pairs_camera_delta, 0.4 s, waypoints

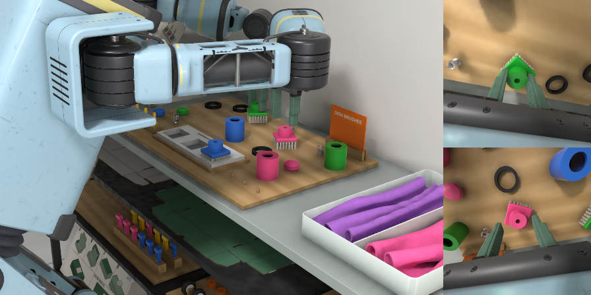R 148 -72 1556, 0 92 39, -57 -32 76, 51. L 93 -113 1727, 0 92 38, -57 -31 76, 33. Base. Camera 612, 0 -92 -38

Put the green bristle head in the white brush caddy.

R: position x=-4 y=-16 z=-13 rotation rx=-0.2 ry=+0.4 rz=+0.0 | L: position x=-60 y=-3 z=-45 rotation rx=-0.3 ry=-8.2 rz=-3.7 grip=-8 | base forward=+0 left=+0 turn_left=+0.0
